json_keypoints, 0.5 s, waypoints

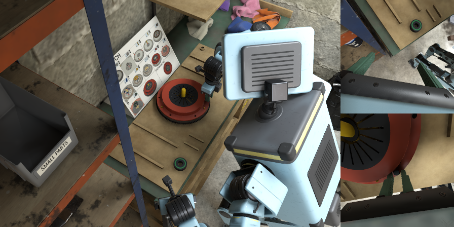R 429 -136 73, 0 0 -100, 1 -100 0, 21. L 289 398 154, 33 -35 -88, -72 -70 0, 110. Base. Camera 89 724 1237, 31 -48 -82, -84 -55 0
{"right": {"points": [428.5, -135.5, 192.6, 428.5, -115.2, 72.5, 428.9, -155.8, 72.6]}, "left": {"points": [248.8, 439.8, 259.6, 241.8, 353.1, 154.4, 335.2, 443.5, 154.0]}, "base": [0.0, 0.0, 0.000]}

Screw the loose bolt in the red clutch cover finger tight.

{"right": {"points": [429.9, -138.0, 192.0, 420.8, -119.9, 72.0, 439.3, -156.1, 72.1]}}
